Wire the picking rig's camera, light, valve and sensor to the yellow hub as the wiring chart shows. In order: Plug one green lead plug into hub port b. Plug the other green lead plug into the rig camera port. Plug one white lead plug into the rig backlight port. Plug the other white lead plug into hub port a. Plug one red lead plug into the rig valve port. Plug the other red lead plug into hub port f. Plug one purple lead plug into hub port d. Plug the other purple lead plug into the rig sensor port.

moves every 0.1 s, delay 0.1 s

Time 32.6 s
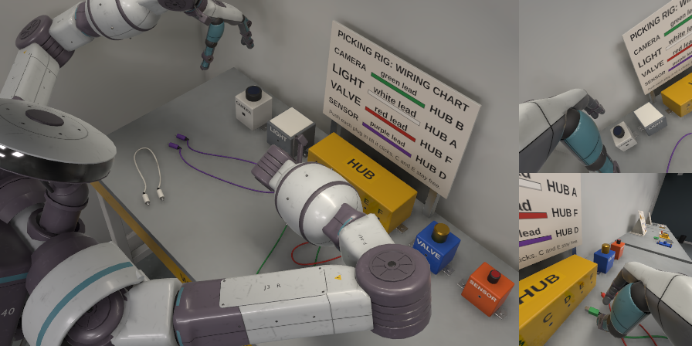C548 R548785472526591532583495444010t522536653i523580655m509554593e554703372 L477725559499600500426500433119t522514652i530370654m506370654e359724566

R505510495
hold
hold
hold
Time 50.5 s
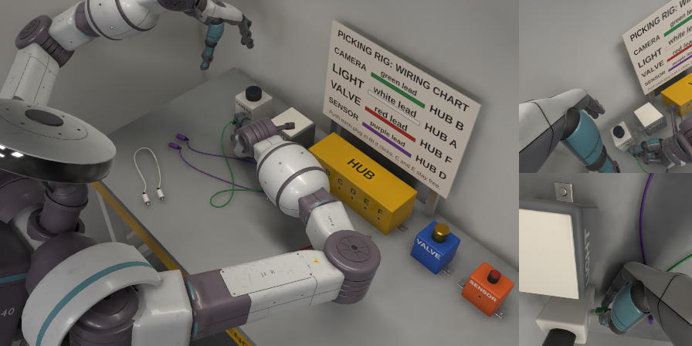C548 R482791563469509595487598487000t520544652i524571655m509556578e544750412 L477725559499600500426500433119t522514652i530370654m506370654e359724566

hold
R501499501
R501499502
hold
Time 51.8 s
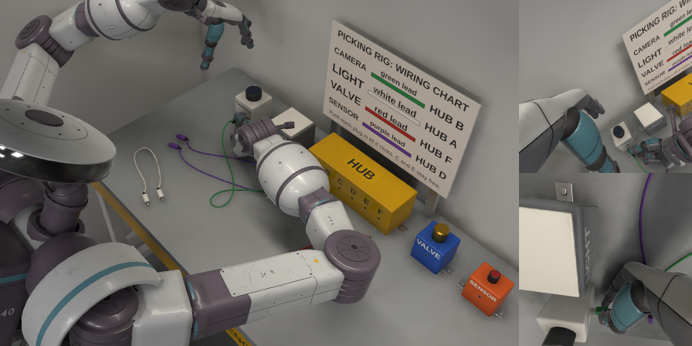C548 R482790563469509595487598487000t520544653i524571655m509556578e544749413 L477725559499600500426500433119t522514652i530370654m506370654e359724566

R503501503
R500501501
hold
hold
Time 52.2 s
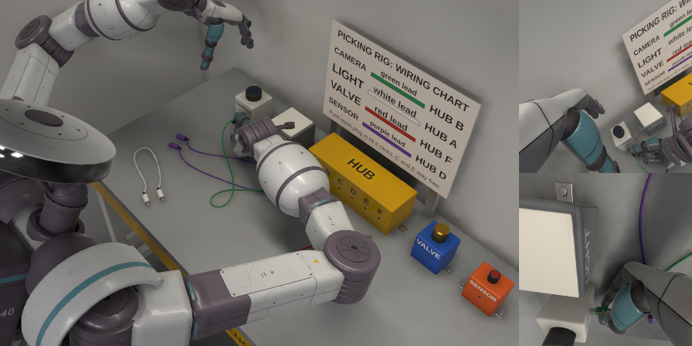C548 R482790563469509595487598487000t521544653i524571655m509556578e544750413 L477725559499600500426500433119t522514652i530370654m506370654e359724566

R501500501
hold
hold
hold
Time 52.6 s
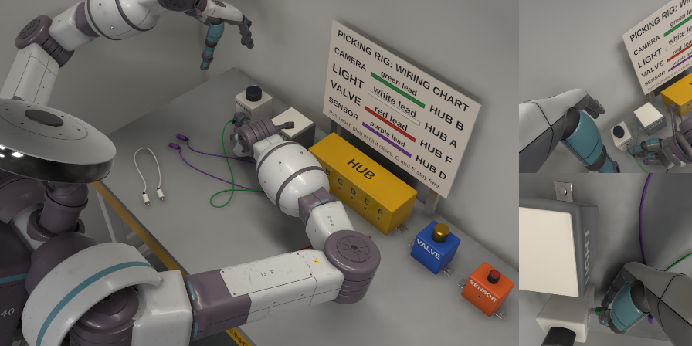C548 R482790563469509595487598487000t521544653i524571655m509556578e544750413 L477725559499600500426500433119t522514652i530370654m506370654e359724566

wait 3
R501501501
R501502501
R502502501
hold
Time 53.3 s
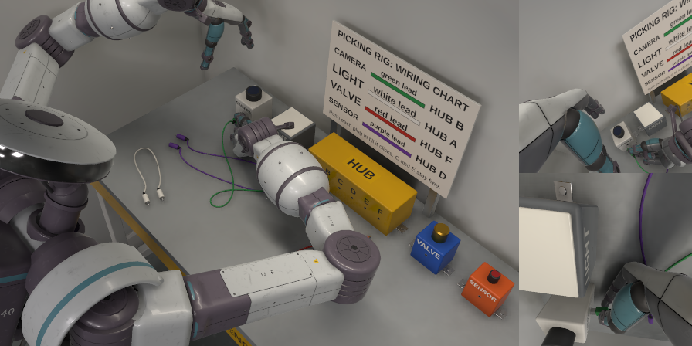C548 R482790563469509595487598487000t521543653i524571655m509556578e544750413 L477725559499600500426500433119t522514652i530370654m506370654e359724566

R502501500
R502501500
R502500501
hold
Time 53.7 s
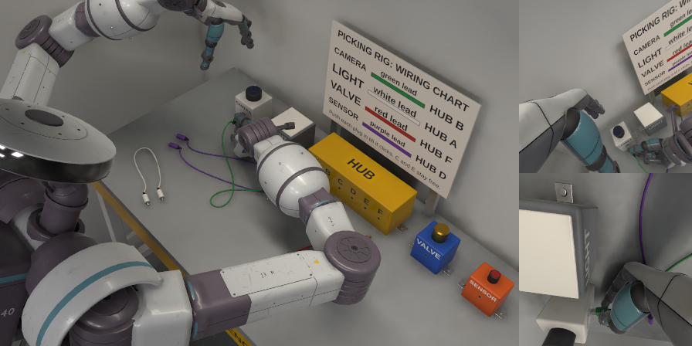C548 R482791563469509595487598487000t520543653i524571655m509556578e544750412 L477725559499600500426500433119t522514652i530370654m506370654e359724566

R501499501
R501499502
hold
R500500502
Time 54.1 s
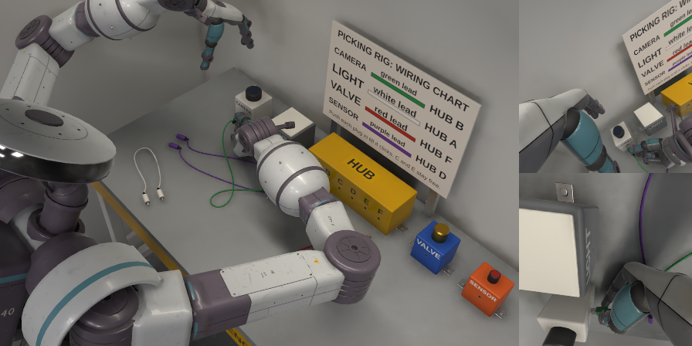C548 R482790563469509595487598487000t521544653i524571655m509556578e544750412 L477725559499600500426500433119t522514652i530370654m506370654e359724566

R500501503
hold
R501501502
hold
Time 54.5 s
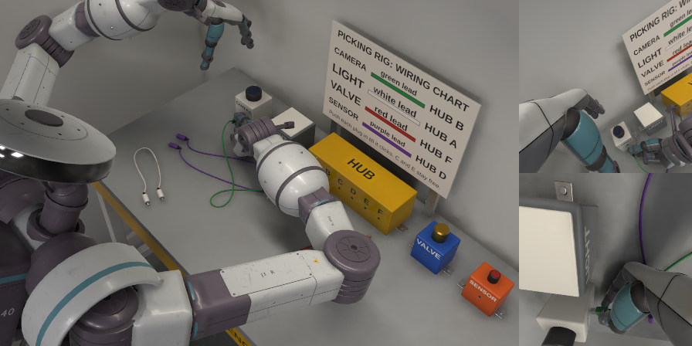C548 R482790563469509595487598487000t521544653i524571655m509556578e544750413 L477725559499600500426500433119t522514652i530370654m506370654e359724566

hold
R502501502
hold
R503500503
R503500504
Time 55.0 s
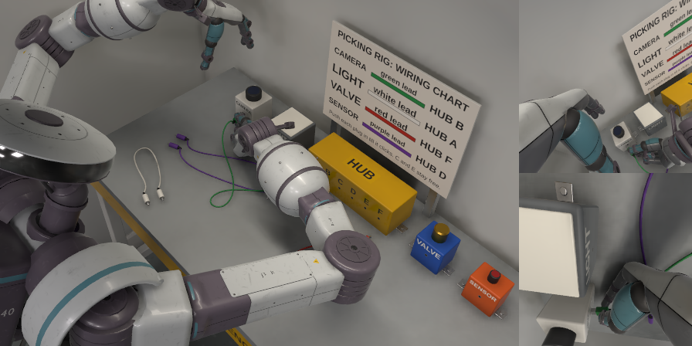C548 R482790563469509595487598487000t521544653i524571655m509556578e544750413 L477725559499600500426500433119t522514652i530370654m506370654e359724566

R504501505
R500501501
hold
hold
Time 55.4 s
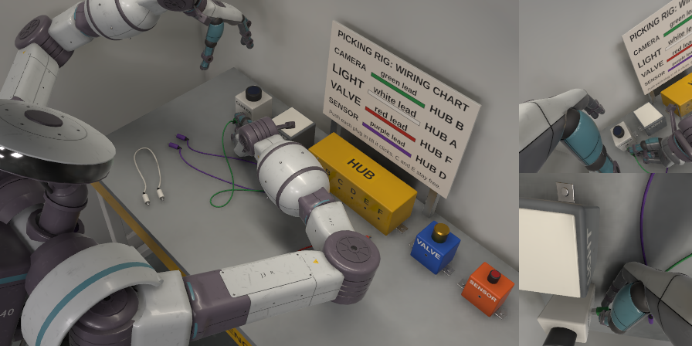C548 R482790563469509595487598487000t520544653i524571655m509556578e544750412 L477725559499600500426500433119t522514652i530370654m506370654e359724566

hold
hold
hold
hold
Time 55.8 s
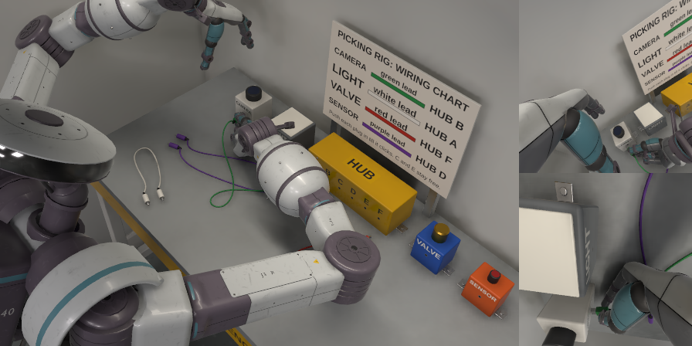C548 R482790563469509595487598487000t521544653i524571655m509556578e544750413 L477725559499600500426500433119t522514652i530370654m506370654e359724566

hold
hold
R499501500
R498501499
R496500498499504500500
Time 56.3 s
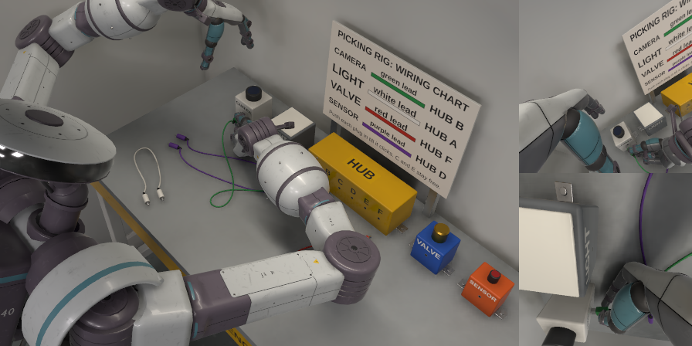C548 R482790563469509595487598487000t521543653i524571655m509556578e544750413 L477725559499600500426500433119t522514652i530370654m506370654e359724566

R495500498499509499500t505510497i502490496
R494499498499512499500t503506499i501493498
R494499499499513499500t501507498
R495499500499513498500t500509497i501491497
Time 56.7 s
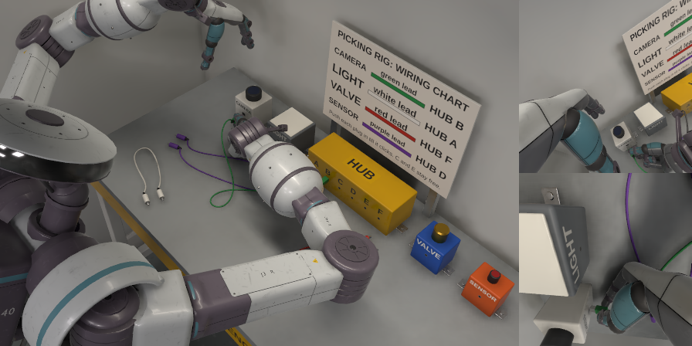C548 R480790563479510597487598487001t524543653i524571655m509556578e543751414 L477725559499600500426500433119t522514652i530370654m506370654e359724566

R496499501499513498500t501511497i502489497
R497499501499510499500t501512497i502487496
R499499501500506500500t501514496i502486495e497501506
R500500501500503500500t501512497i502488496
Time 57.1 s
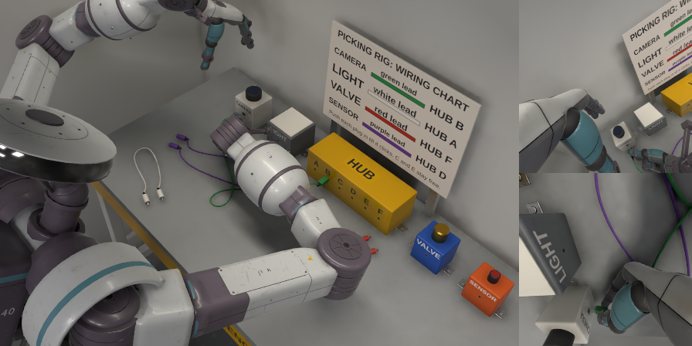C548 R479790563496512599487598488000t523543653i524571655m509556578e540755418 L477725559499600500426500433119t522514652i530370654m506370654e359724566

Rt501507498i501492498
R500500500i501493498
Rt501507498
hold
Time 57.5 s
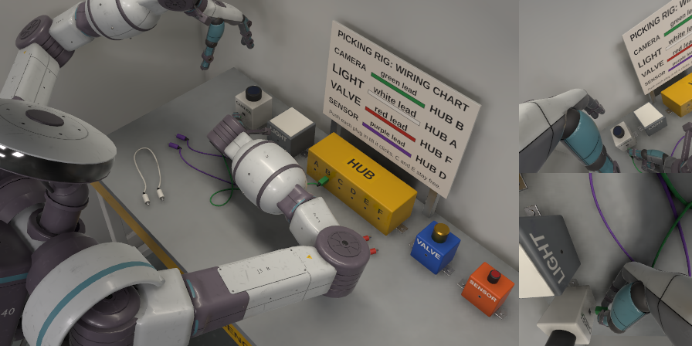C548 R479790563499512599487598488001t522543653i524571655m509556578e540754419 L477725559499600500426500433119t522514652i530370654m506370654e359724566

hold
R500499500500499498500
R500498499499498494500
R500498499498497493500t500508498i501492498
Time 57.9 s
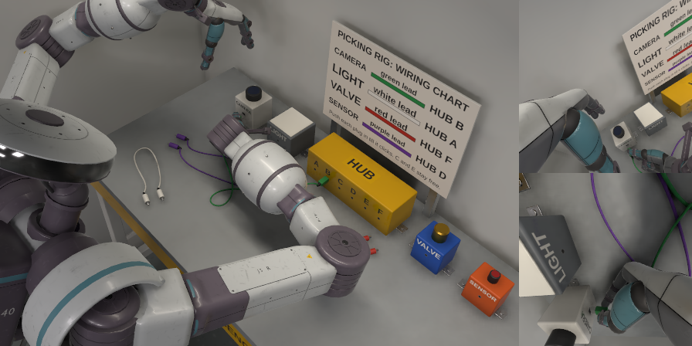C548 R480790563498512599489599488001t522542653i524571655m509556578e540754419 L477725559499600500426500433119t522514652i530370654m506370654e359724566

hold
R501500501
R502500501
R502500502
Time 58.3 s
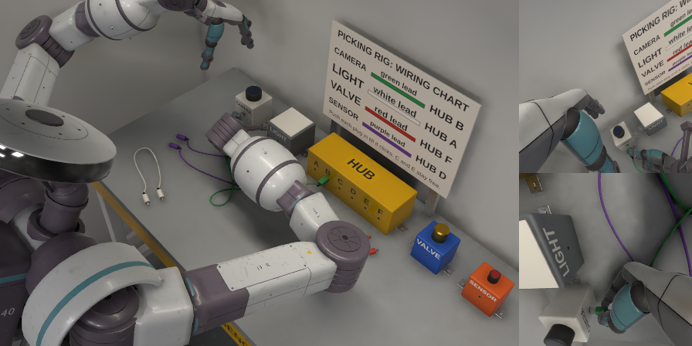C548 R480789563497514599494599486001t521542653i524571656m509556578e540752420 L477725559499600500426500433119t522514652i530370654m506370654e359724566

R502500502
R502500502
R502500502
R503500502
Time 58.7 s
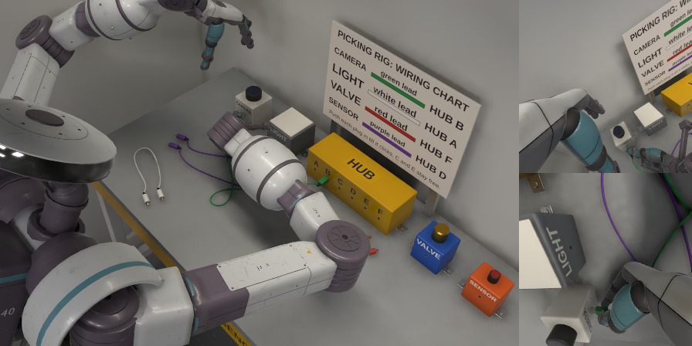C548 R480789564497514599494599486001t521543653i524571656m509556578e540751420 L477725559499600500426500433119t522514652i530370654m506370654e359724566

R503500502t501509498i502490497
R503501503t501510497i502488496
R500500500t502512496i502486495
hold
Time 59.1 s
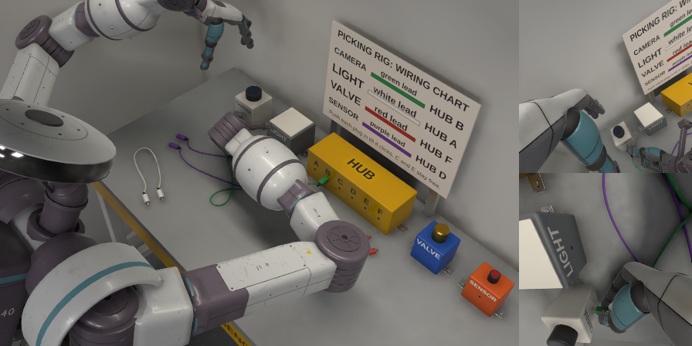C548 R481789564497514599494599486000t520543653i524571656m509556578e540752420 L477725559499600500426500433119t522514652i530370654m506370654e359724566

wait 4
Rt502514496i502485495
Rt503516495i503483494
hold
hold
R501500501
hold
R502500502
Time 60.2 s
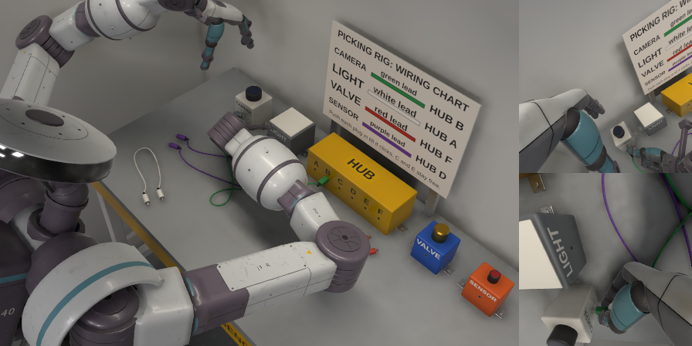C548 R481789564497514599494599486000t521543653i524571655m509556578e540752420 L477725559499600500426500433119t522514652i530370654m506370654e359724566

R503500503
R503500503
R500500500
hold
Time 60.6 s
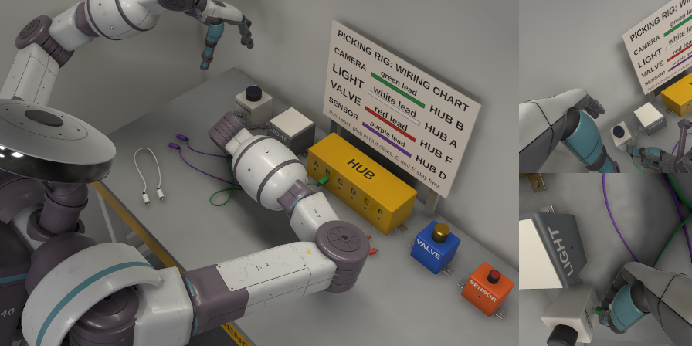C548 R481789564497514599494599486000t520544653i524571655m509556578e540752420 L477725559499600500426500433119t522514652i530370654m506370654e359724566

hold
R501500501
hold
hold
hold
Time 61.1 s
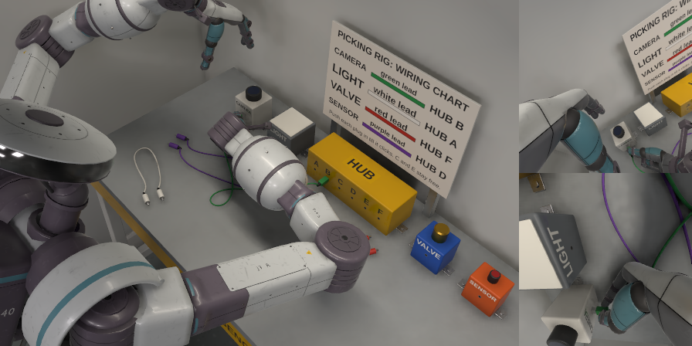C548 R481789564497514599494599486000t521544653i524571655m509556578e540752420 L477725559499600500426500433119t522514652i530370654m506370654e359724566

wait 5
R502501501
hold
R502501500
hold
R502500500
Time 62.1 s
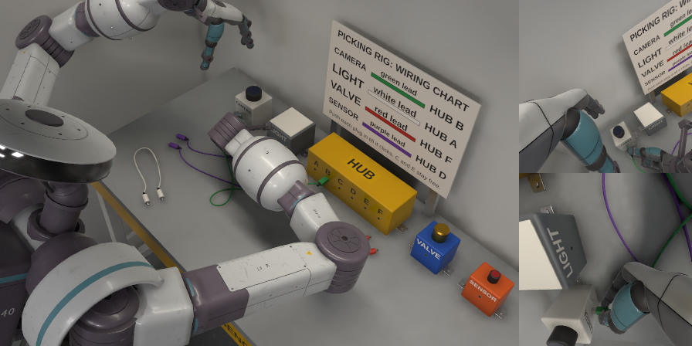C548 R481790564497514599494599486000t520544653i524571655m509556578e540752420 L477725559499600500426500433119t522514652i530370654m506370654e359724566

R502499501
hold
R501498501
R501499502t505515496
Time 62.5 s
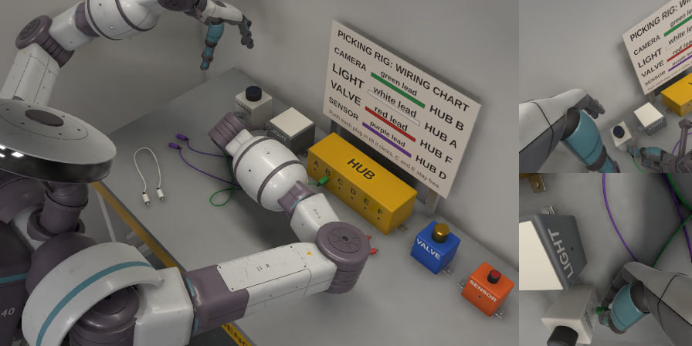C548 R481790564497514599494599486000t520544653i524571655m509556578e540752420 L477725559499600500426500433119t522514652i530370654m506370654e359724566

hold
R501500502
hold
R501501501
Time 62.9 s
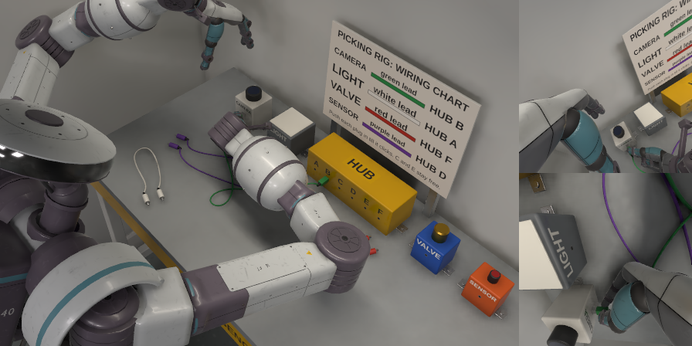C548 R481789564497514599494599486000t521544653i524571655m509556578e540752420 L477725559499600500426500433119t522514652i530370654m506370654e359724566

hold
hold
hold
R502500501501501500500
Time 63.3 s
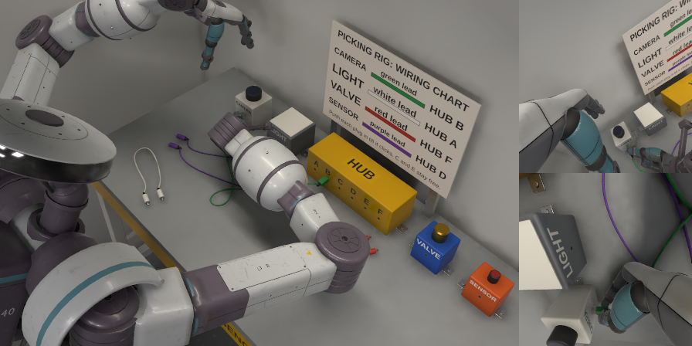C548 R481790564497514599494599486000t521544653i524571655m509556578e540752420 L477725559499600500426500433119t522514652i530370654m506370654e359724566

R502500501502501501500
R502501501502500502500
R501501502503500503500
hold
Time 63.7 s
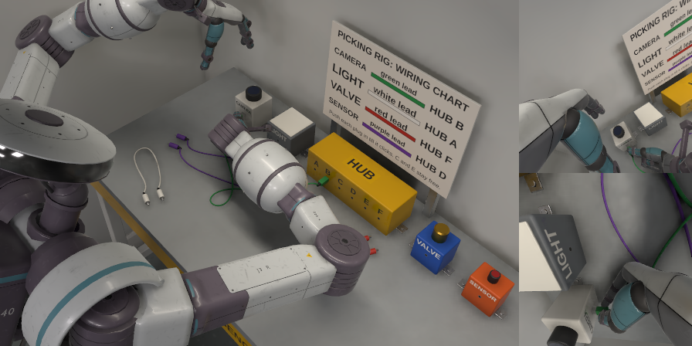C548 R481790564497512599493599488000t521544653i524571655m509556578e540754419 L477725559499600500426500433119t522514652i530370654m506370654e359724566

R501501501502500502500
hold
hold
R502500502
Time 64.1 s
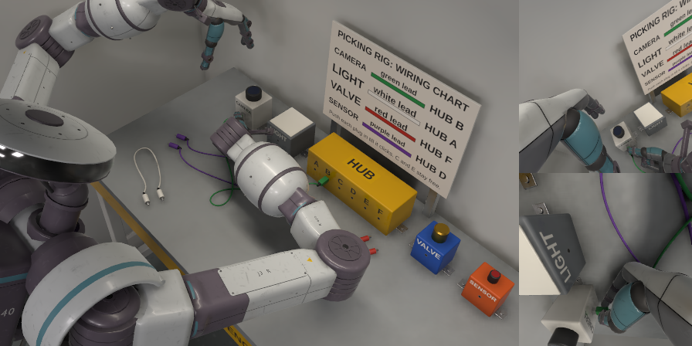C548 R481790564497509600490599491000t521543653i524571655m509556578e540756418 L477725559499600500426500433119t522514652i530370654m506370654e359724566

hold
hold
R501500501
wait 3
R502500502
R503500503
hold
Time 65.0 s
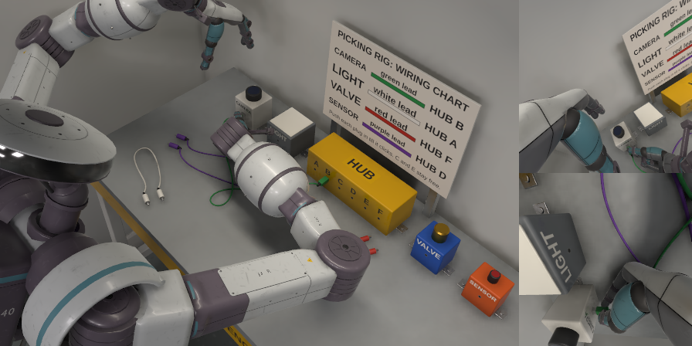C548 R481790564496509600490599491000t521543653i524571655m509556578e540756418 L477725559499600500426500433119t522514652i530370654m506370654e359724566

R503500503
R503500503
R503500503
R504500503
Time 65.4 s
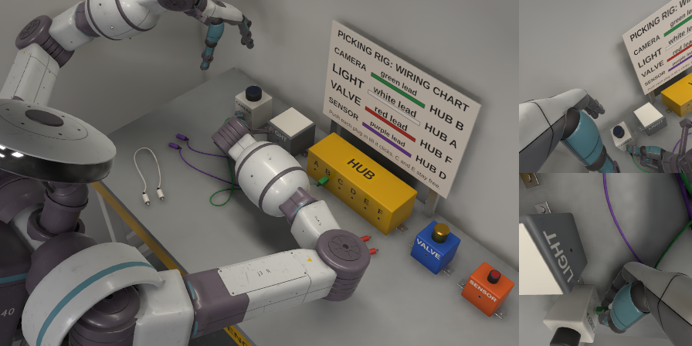C548 R482790565496509600490599491000t521544653i524571655m509556578e540756418 L477725559499600500426500433119t522514652i530370654m506370654e359724566

hold
R500501501
R500501501
hold
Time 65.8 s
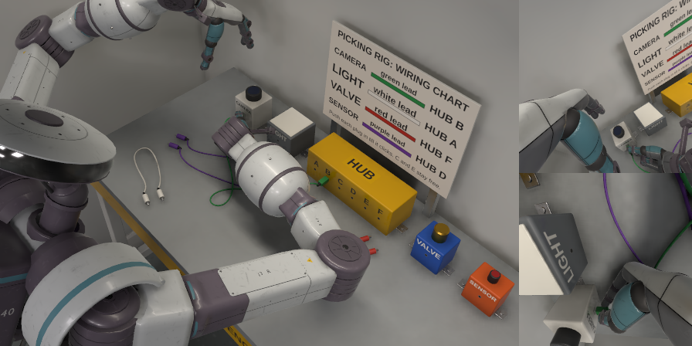C548 R482790565496509600490599491000t521543653i524571655m509556578e540756418 L477725559499600500426500433119t522514652i530370654m506370654e359724566

hold
R501500501
hold
Rt505514496i502485495
Rt502506498i501493498
Rt500499500i501500500
Ri500501500
hold
Rt501499500i500501500
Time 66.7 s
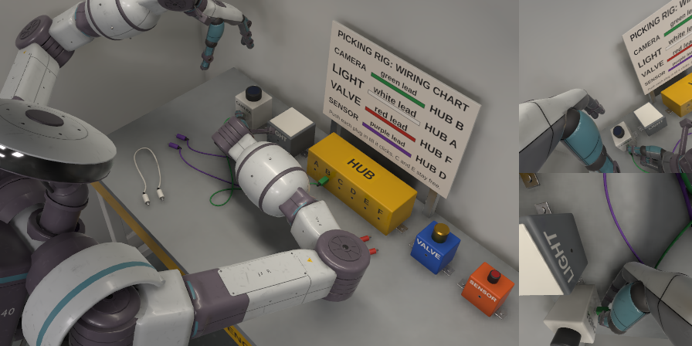C548 R482790565497509600490599491002t520542653i524573656m509556578e540756418 L477725559499600500426500433119t522514652i530370654m506370654e359724566

Rt501498500i500501500
Rt500494500i499506499m500500502
Rt500495500i499506499
Rt500498500i499504500m500498508
Rt501501500m500496508
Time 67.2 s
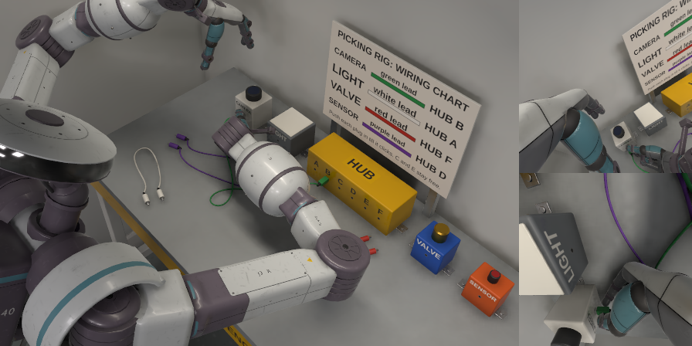C548 R482790565497509600490599491009t521537653i524576655m509556580e540756418 L477725559499600500426500433119t522514652i530370654m506370654e359724566

R499501499499496501500m500499508
R497500498499491502500i500501500m499501506
R497499497499488503500
R497499496499487504500m500500503
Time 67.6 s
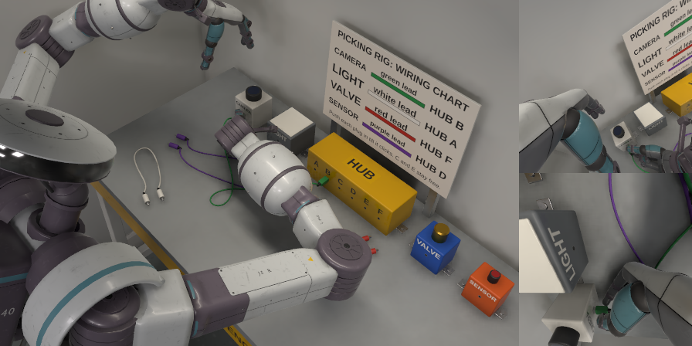C548 R481790565490510599489599489008t521538653i523578655m509554590e541754417 L477725559499600500426500433119t522514652i530370654m506370654e359724566

R497498497499488503500m500500502e506486494
R497497498499489502500
R498498499499492502500
hold
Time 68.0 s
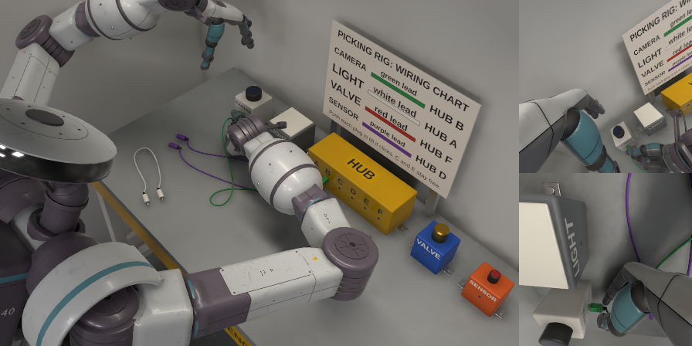C548 R479789563473510596487598486008t521538653i523579655m508554593e543749414 L477725559499600500426500433119t522514652i530370654m506370654e359724566

hold
Rt500501500i500498500
Rt500504500i501495500
Rt500505500i501494500
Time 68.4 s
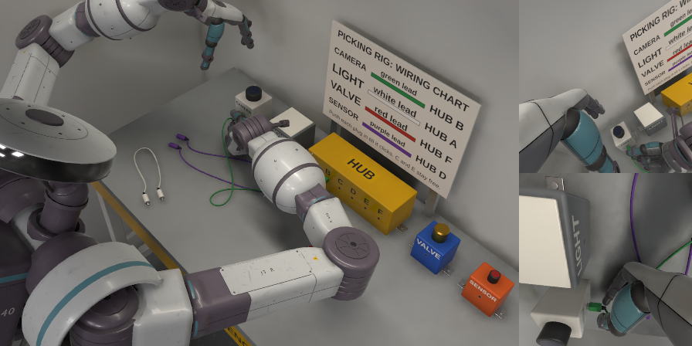C548 R479789563470511595486598485007t521538653i524578655m508554593e543749414 L477725559499600500426500433119t522514652i530370654m506370654e359724566

Rt500505500i501494500
Rt500504500i500494500
Rt500505500i500499500
Rt500505500i500499499
